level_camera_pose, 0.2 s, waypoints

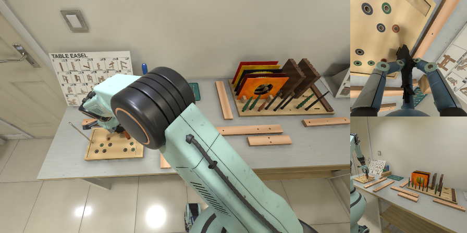R -293 640 370, -11 96 27, 0 -27 96, 0, tips 0 -9 145, 6 1 145, -5 2 146. Base. Camera 742, 0 84 55, 100 0 0
R427660343489596527500473596000t500500500i500500500m500500500 B500500500

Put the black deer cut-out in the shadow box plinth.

R427660342489596527501473596002t500510494i485493490m517491488
